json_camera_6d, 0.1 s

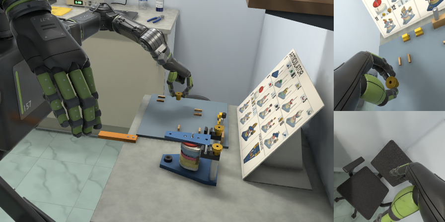R -146 -5 525, -7 87 49, 73 38 -57, 96, tips 15 -12 123, 21 106 124, 4 106 125, -13 107 122, -28 104 102. L 42 -64 1274, -7 87 49, -98 4 -20, 21, tips 15 -29 124, 24 -65 125, 6 -66 125, -10 -43 56, -22 -42 51. Base. Camera 645, 7 -87 -49
{"right": {"position": [-0.146, -0.005, 0.525], "rotation": [0.683, -0.320, 0.657, 0.727, 0.380, -0.571], "gripper": 0.096, "thumb": [0.015, -0.012, 0.123], "index": [0.021, 0.106, 0.124], "middle": [0.004, 0.106, 0.125], "ring": [-0.013, 0.107, 0.122], "little": [-0.028, 0.104, 0.102]}, "left": {"position": [0.042, -0.064, 1.274], "rotation": [0.197, 0.492, -0.848, -0.978, 0.040, -0.204], "gripper": 0.021, "thumb": [0.015, -0.029, 0.124], "index": [0.024, -0.065, 0.125], "middle": [0.006, -0.066, 0.125], "ring": [-0.010, -0.043, 0.056], "little": [-0.022, -0.042, 0.051]}, "base": [0.000, 0.000, 0.000]}

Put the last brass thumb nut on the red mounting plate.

{"right": {"position": [-0.146, -0.005, 0.525], "rotation": [0.683, -0.321, 0.656, 0.727, 0.381, -0.571], "gripper": 0.096, "thumb": [0.015, -0.012, 0.123], "index": [0.021, 0.106, 0.124], "middle": [0.004, 0.106, 0.125], "ring": [-0.013, 0.107, 0.122], "little": [-0.028, 0.104, 0.102]}, "left": {"position": [0.048, -0.049, 1.223], "rotation": [0.339, 0.480, -0.809, -0.939, 0.112, -0.326], "gripper": 0.006, "thumb": [0.015, -0.041, 0.121], "index": [0.023, -0.060, 0.124], "middle": [0.006, -0.059, 0.123], "ring": [-0.010, -0.043, 0.055], "little": [-0.021, -0.041, 0.052]}, "base": [0.000, 0.000, 0.000]}
